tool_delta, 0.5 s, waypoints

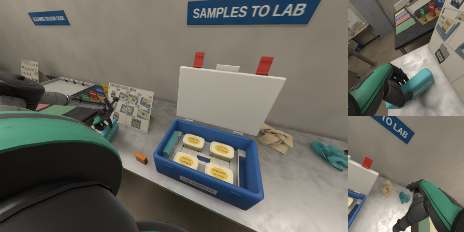R 482 -32 233, 0 100 0, 57 0 82, 96, tips 15 -12 123, 21 106 124, 4 106 125, -13 107 122, -28 104 102. L -443 533 556, 6 99 10, 98 -4 -20, 25, tips 17 -28 124, 20 -68 126, 3 -67 126, -12 -65 121, -27 -63 109. Base. Head 35 38. Camera 1453, -1 63 78, 100 1 0

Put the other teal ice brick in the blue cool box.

R498500500500500500500 L508528412499500506485t500470488i500518494m501512496r500504499l500500500 B500500500
